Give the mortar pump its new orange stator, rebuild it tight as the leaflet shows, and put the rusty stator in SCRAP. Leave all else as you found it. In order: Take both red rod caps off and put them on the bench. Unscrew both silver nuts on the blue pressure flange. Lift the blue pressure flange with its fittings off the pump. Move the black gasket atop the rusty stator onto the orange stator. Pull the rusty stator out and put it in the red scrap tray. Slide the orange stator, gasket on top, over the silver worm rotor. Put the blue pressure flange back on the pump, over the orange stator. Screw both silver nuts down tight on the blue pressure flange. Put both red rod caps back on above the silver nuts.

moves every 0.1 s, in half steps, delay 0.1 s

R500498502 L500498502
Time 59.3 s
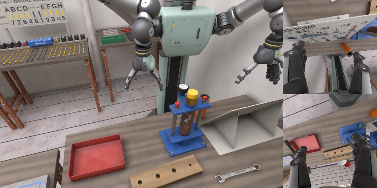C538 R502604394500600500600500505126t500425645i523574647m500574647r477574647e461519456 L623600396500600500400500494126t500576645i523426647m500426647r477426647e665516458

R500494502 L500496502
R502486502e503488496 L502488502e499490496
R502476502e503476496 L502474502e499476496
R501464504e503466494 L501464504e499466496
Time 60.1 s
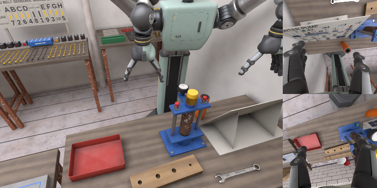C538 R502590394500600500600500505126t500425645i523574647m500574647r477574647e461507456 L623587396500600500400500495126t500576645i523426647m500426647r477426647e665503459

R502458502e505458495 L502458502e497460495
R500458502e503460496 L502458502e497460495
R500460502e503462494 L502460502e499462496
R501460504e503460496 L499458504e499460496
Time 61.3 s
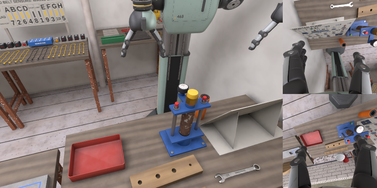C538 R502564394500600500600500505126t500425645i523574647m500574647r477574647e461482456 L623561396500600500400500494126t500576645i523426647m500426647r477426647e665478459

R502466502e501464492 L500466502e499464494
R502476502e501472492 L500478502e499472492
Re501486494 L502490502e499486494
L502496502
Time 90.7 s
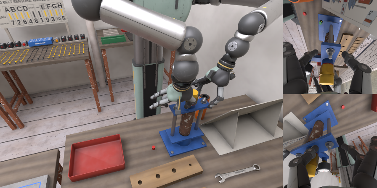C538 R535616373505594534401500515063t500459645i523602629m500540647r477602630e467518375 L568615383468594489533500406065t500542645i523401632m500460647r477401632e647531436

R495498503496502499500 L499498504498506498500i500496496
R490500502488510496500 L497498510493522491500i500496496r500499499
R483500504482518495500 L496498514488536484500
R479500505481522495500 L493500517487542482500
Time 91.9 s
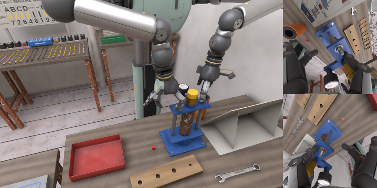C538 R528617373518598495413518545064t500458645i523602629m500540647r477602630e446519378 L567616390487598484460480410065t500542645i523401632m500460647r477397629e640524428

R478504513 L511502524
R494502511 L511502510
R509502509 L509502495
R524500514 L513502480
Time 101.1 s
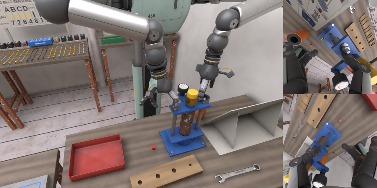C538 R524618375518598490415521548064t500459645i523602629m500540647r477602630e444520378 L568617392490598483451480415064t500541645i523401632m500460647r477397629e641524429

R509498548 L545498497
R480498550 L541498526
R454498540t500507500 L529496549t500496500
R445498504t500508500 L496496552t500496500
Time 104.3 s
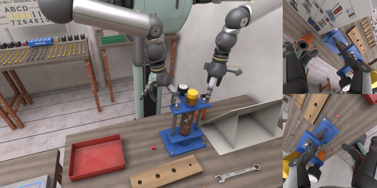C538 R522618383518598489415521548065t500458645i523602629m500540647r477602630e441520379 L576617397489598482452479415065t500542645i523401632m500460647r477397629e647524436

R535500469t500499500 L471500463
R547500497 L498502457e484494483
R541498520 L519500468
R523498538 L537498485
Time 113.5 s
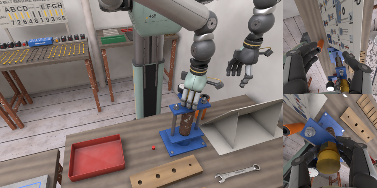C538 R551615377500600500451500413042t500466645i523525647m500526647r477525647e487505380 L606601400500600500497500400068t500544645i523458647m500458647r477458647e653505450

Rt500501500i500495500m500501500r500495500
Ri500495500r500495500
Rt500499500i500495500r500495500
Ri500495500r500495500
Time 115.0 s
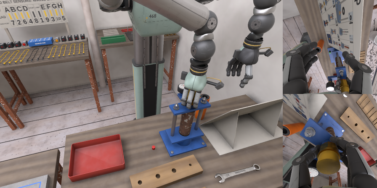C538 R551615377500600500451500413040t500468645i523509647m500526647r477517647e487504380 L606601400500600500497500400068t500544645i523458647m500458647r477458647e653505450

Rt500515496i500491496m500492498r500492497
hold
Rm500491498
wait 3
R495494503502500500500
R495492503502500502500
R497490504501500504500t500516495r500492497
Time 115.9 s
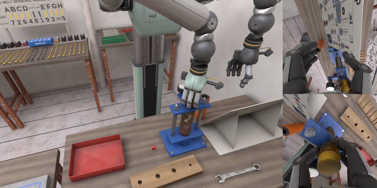C538 R551615377499600500450500413038t500470645i523508646m500525647r477516646e487504381 L606601400500600500497500400068t500544645i523458647m500458647r477458647e653505450

R497486504501500506500t500518494i500490496m500489497r500491497
R497484504501500506500t500521493i500489495m500488496r500490496
R499482504501500506500t500522493m500487496r500489496
R498480502
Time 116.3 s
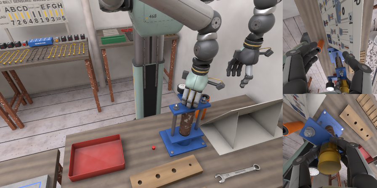C538 R551615377495600500450498413038t500470645i523508646m500525647r477516646e490504382 L606601400500600500497500400068t500544645i523458647m500458647r477458647e654505450

R498478502i500488495
R497480504
R497482504
hold
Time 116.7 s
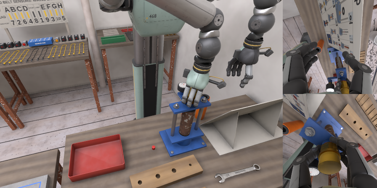C538 R551613377494600500450497413038t500470645i523509646m500525647r477516647e491503382 L606601400500600500497500400068t500544645i523458647m500458647r477458647e653505450

R498478502
hold
R498484502502500500500
R495490503
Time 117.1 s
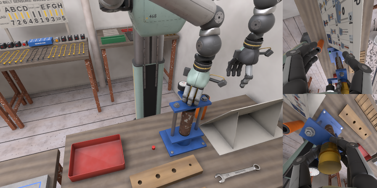C538 R551611377494600500451497413038t500470645i523508646m500525647r477516647e491502382 L606601400500600500497500400068t500544645i523458647m500458647r477458647e654505450

hold
R498488502502500500500
R498478502504500501500
R498466502506500501500i500489496
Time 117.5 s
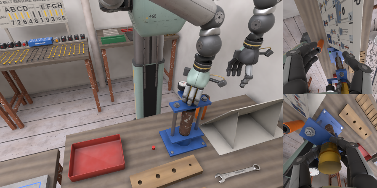C538 R551611377493600501451498413038t500470645i523508646m500525647r477516647e491502382 L606601400500600500497500400068t500544645i523458647m500458647r477458647e654505450

R498458502
R498454502
R490444502
R476436500502502500500 L493498503
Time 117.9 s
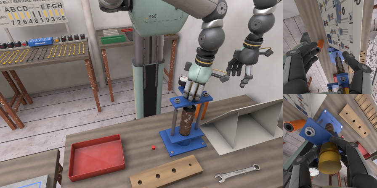C538 R551604377493600503450499413038t500470645i523508647m500525647r477516647e490499383 L606601400500600500497500400068t500544645i523458647m500458647r477458647e654505450

R444450494502506500500 L478498497
R413472489502508500500 L457498488
R395488486502510502500 L431498476
R393492484502512500500e413494497 L408500466
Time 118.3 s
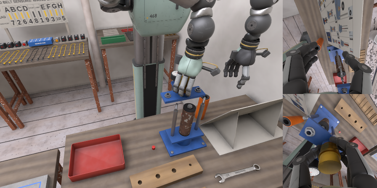C538 R538597375493600503447499415038t500470645i523508647m500525647r477516647e478493383 L601601398500600500497500400068t500544645i523458647m500458647r477458647e651504447

R397494487502512500500e413496501 L398500465
R399494489502510500500e414498505 L398500463
R399492489502510502500e413498511 L396500464
R399492487502512502500e415502516 L396502464
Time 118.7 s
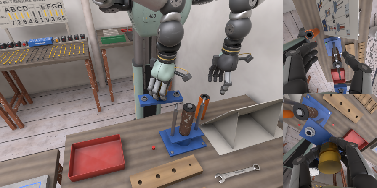C538 R515598372494600504440500420038t500470645i523508647m500525647r477516647e457493383 L579601389500600501497501400068t500544645i523458647m500458647r477458647e637503430

R401492489502512500500e416504520 L396504464
R403492488500510500500e420504524 L402512465
R407492488500510500500e425506527 L417538471
R416492492502510502500e438508525 L442564481
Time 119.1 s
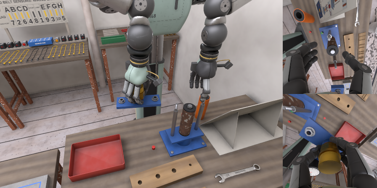C538 R494599368494600505433500426038t500470645i523508647m500525647r477516647e437494387 L557604380500600501497501400068t500544645i523458647m500458647r477458647e618505417

R436490493502508502500e455506520 L473570492
R458490496e472502514 L496562499
R484488500e489498506 L508542503
Re502498500 L505526507
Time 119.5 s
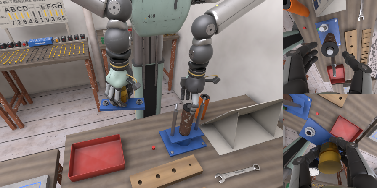C538 R480600366494600505430500429038t500470645i523508647m500525647r477516647e425496393 L551619378500600501497501400068t500544645i523458647m500458647r477458647e609515410

L503512507
hold
L500498502
R501488504i500490496r500488495
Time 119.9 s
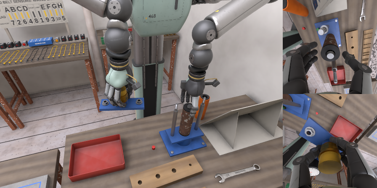C538 R480600366494600505430499429037t500470645i523508647m500525647r477516647e425496393 L551621378500600500497500400068t500544645i523458647m500458647r477458647e609516410

hold
hold
R505486505 L505498505
R507486505 L507496505
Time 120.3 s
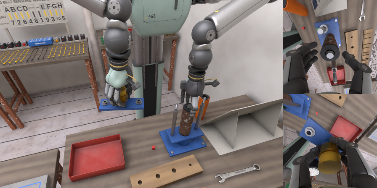C538 R480599366494600505430499429037t500470645i523508647m500525647r477516647e425496393 L551621378500600500497500400068t500544645i523458647m500458647r477458647e609516410

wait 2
L501498504
hold
Lt500498500i500502500m500502500r500502500
R503488505 Lt500495500i500505500m500505500r500505500
hold
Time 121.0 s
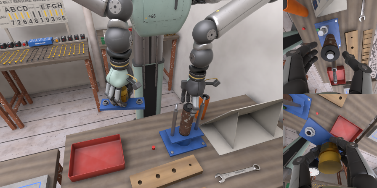C538 R481599366494600505430499429037t500470645i523508647m500525647r477516647e425496392 L552621378500600500497500400067t500543645i523459647m500459647r477458647e610516410

Lt500495500i500505500m500505500r500505500
Lt500495500i500505500m500505500r500505500
Lt500495500i500505500m500505500r500505500
Lt500495500i500505500m500505500r500505500
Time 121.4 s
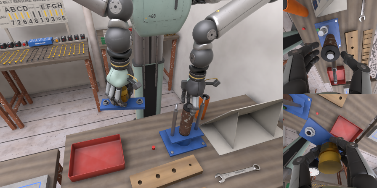C538 R481599366494600505430499429037t500470645i523508647m500525647r477516647e425496392 L552621378500600500497500400056t500538645i523465647m500465647r477464647e610516410

Lt500495500i500505500m500505500r500505500
Lt500495500i500505500m500505500r500505500
Lt500500499i500506500m500501500r500505500
Lt500501500i500506500m500500499r500505500
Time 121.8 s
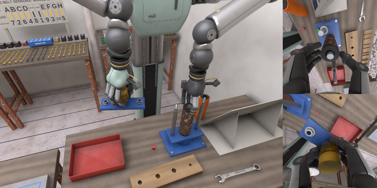C538 R481599366494600505430499429037t500470645i523508647m500525647r477516647e425496392 L552621378500600500497500400049t500535645i523470647m500468647r477469647e610516410

Li500506500r500505500
Li500506500r500505500
Ri500491497 Li500506500r500505500
Li500506500m500499501r500502500
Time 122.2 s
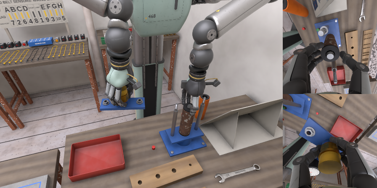C538 R481599366494600505430499429037t500470645i523508647m500525647r477516647e425496392 L552621378500600500497500400051t500536645i523477647m500467646r477474647e610516410

Li500506500r500500499
Li500506500
Lt500496499i500501499m500502500r500503499
Lt500493498i500502498m500504499r500505499
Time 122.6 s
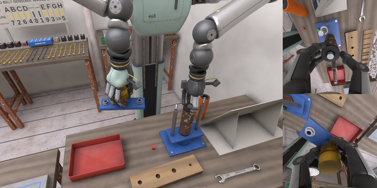C538 R481599366494600505430499429037t500470645i523509647m500525647r477516647e425496392 L552621378500600500497500400053t500537645i523481647m500466647r477475646e610516410

Ri500491496m500486495 Lt500490498i500503498m500505499r500506499
L501496504i500505498
L501486504r500506499
L503472507
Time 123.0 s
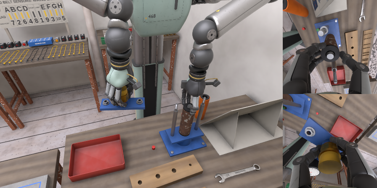C538 R481599366494600505430499429037t500470645i523508647m500525646r477516647e425496392 L552621378500600500497500400049t500535644i523481646m500468646r477476646e610516410

L510454514
L520438527
L539434552
L561446578e570460545
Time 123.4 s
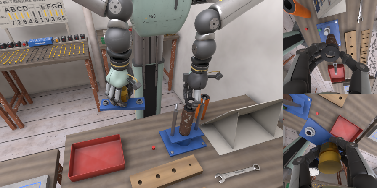C538 R481599366494600505430499429037t500470645i523509647m500525646r477516647e425496392 L554610382500600500497500400048t500535644i523482646m500468646r477476646e617508415

L571478592
L575512596
L568546589
L563566580
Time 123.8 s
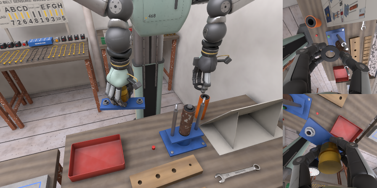C538 R481599367494600505430499429037t500470645i523509647m500525646r477516647e425496392 L568607398500600500497500400048t500535644i523482646m500468646r477476646e631506424

L558578575
L556582573e549554536
L545578563e534550527
L533566547
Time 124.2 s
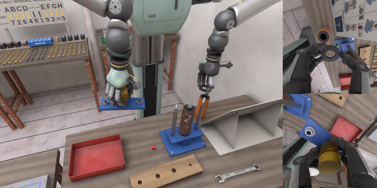C538 R481599366494600505430499429037t500470645i523509647m500525646r477516647e425496392 L580623414500600500497500400048t500535644i523482646m500468646r477476647e643517432

R501488504 L519548525
L508532511
L501516504
L500504502
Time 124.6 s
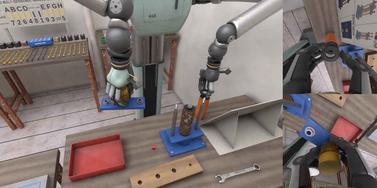C538 R481599367494600505430499429037t500470645i523509647m500525646r477516647e425496392 L585635420500600500497500400048t500535644i523482646m500468646r477476647e646525435

hold
hold
hold
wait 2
L500498502
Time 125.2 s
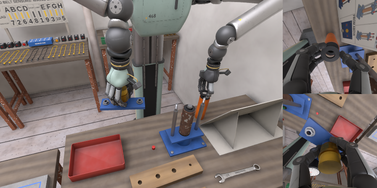C538 R481599367494600505430499429037t500470645i523509647m500525646r477516647e425496392 L585636420500600500497500400048t500535644i523482646m500468646r477476647e646526434

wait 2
Li500503499r500507498
hold
Ri500492497r500487494 L502506502
L506518501
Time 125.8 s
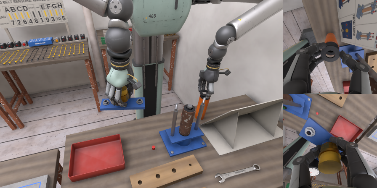C538 R481599367494600505430499429037t500470645i523509647m500525646r477516647e425496392 L585636420500600500497500400048t500535645i523481646m500468646r477476646e646526434

L508522501
L506518501
L504512503
hold
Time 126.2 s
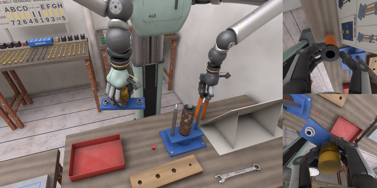C538 R481599366494600505430499429037t500470645i523509647m500525646r477516646e425496392 L586640419500600500497500400048t500535645i523481646m500468646r477476646e646528434

hold
hold
L502500502500498500500t500496500i500502500m500502500r500503500
L502500502500494500500t500499500i500501500m500501500r500501500
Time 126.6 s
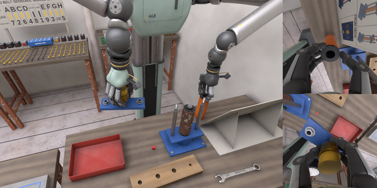C538 R481599367494600505430499429037t500470645i523509647m500525646r477516646e425496392 L586640419500600500498500400049t500535645i523481646m500469646r477476646e646529434

Lt500501500i500499500m500499500r500499500
Lm500499500
Lt500501500i500498500m500498500r500499500
L499498504t500501500m500498500r500499500
Lt500505500i500494500m500495500r500494500
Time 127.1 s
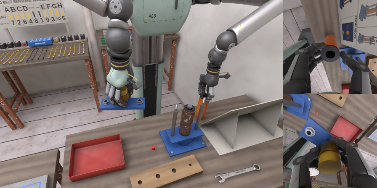C538 R481599366494600505430499429037t500470645i523509647m500525646r477516646e425496392 L586641419500600500500500400052t500536645i523480647m500467646r477475647e646529434

L499496504t500510500i500486500m500492500r500486500
L500486502t500511500i500482500m500490500r500484500
L496470501t500507500i500483500m500493500
L480450499t500503500m500497500r500494500
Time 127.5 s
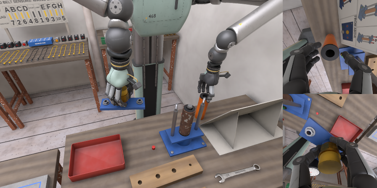C538 R481599366494600505430499429037t500470645i523509647m500525646r477516646e425496392 L585637419500600500500500400070t500546645i523463647m500458647r477460647e646527434

L458432498t500499500i500495500m500501500e472452472
L438422493t500498500m500501500
L427416487500502500500
L423422472t500498500
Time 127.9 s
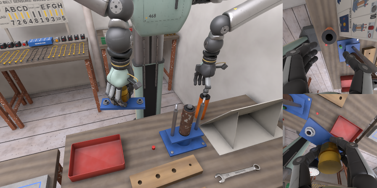C538 R481599367494600505430499429037t500470645i523509647m500525646r477516646e425496392 L575624418500600500500500400070t500545645i523459647m500458647r477458647e641519429

L428434455500502500500
L440458428
L451478408e437486464
L459492395500502500500e440492467
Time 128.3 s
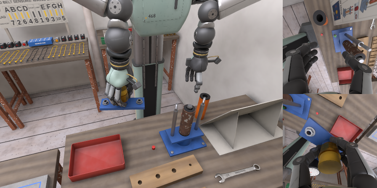C538 R481599367494600505430499429037t500470645i523509647m500525646r477516646e425496392 L560612405500600500499500400069t500544645i523459647m500458647r477458647e627511420

L465502396e442502469
L470522404
L473542423
L486554456
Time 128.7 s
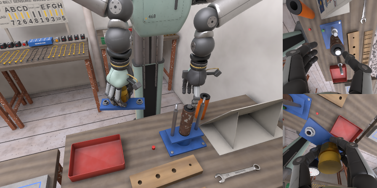C538 R481599366494600505430499429037t500470645i523509647m500525646r477516646e425496393 L552616381500600501498501400068t500544645i523459647m500458647r477458647e611513411

L498554488
L504544503
L503528507
L501512504
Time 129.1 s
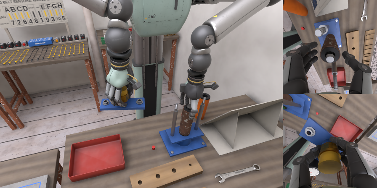C538 R481599366494600505430499429037t500470645i523509647m500525646r477516646e425496392 L551625378500600501498501400068t500544645i523459647m500458647r477458647e608519410

L501502504
hold
hold
hold
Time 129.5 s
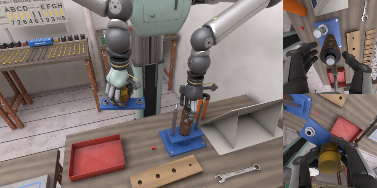C538 R481599366494600505430499429037t500470645i523509647m500525646r477516646e425496393 L551626378500600501498501400068t500544645i523459647m500458647r477458647e608520410

hold
L503498505
L503498505
hold
hold
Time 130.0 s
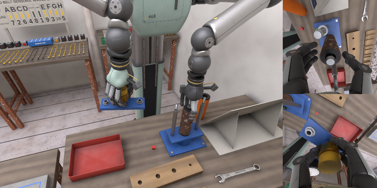C538 R481599366494600505430499429037t500470645i523509647m500525646r477516646e425496393 L551626378500600501498501400068t500544645i523459647m500458647r477458647e609520410

Lt500496500i500503500m500504500r500503500
Lt500495500i500505500m500505500r500505500
Lt500495500m500505500
Lt500495500i500505500m500505500r500505500
Ri500493498r500488495 Lt500495500i500505500m500505500r500505500
Lt500495500i500505500m500505500r500505500
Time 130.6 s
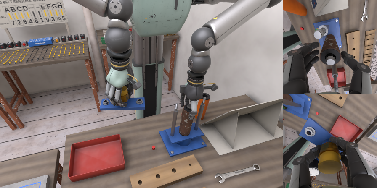C538 R481599366494600505430499429037t500470645i523509647m500525646r477516646e425496393 L551626378500600501498501400057t500539645i523464647m500464647r477463647e609520410

Lt500495500i500505500m500505500r500505500
Lt500495500i500505500m500505500r500505500
Lt500501500i500505500m500505500r500505500
Lt500501500i500505500m500501500r500505500
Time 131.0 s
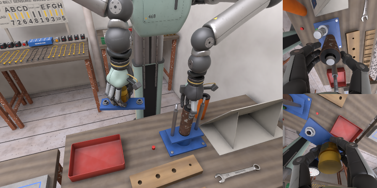C538 R481599366494600505430499429037t500470645i523509648m500525646r477516646e425496393 L551626378500600500498501400049t500535645i523469647m500468647r477469647e609520410

Li500506500m500499500r500506500
Li500506500m500499500r500506500
Li500506500r500506500
Li500506500r500506500
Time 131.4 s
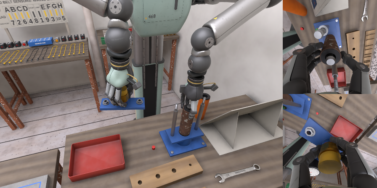C538 R481599366494600505430499429037t500470645i523509648m500525646r477516646e425496393 L551626378500600500498501400051t500537645i523475647m500468647r477475647e609520410

Li500506500r500502500
Lt500495499i500502499m500503499r500503499
Lt500485497i500505498m500508499r500507498
Lt500476494i500510496m500512497r500511496
L501492504t500475493i500512496m500512498r500513496
